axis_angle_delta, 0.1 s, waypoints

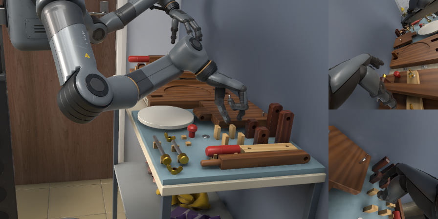R 507 -367 880, 9 -26 -96, 89 -42 20, 8, tips 16 29 124, 25 63 125, 6 44 75, -13 40 67. L 652 235 980, 9 -19 -98, -39 90 -21, 96, tips 17 13 122, 29 -106 123, 6 -107 125, -18 -107 121. Base. Camera -91 -1167 1246, 41 85 -34, 91 -41 6

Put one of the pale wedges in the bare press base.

right position: 0.0 0.3 -1.5; rotation: 0.52 0.83 0.19 0.5; gripper: 0.8; thumb: 0.0 -0.1 0.0; index: 0.0 0.0 0.0; middle: 0.0 0.0 0.0; ring: 0.0 0.0 0.0
left position: 0.0 -0.1 0.0
base: 0.0 0.0 -0.1
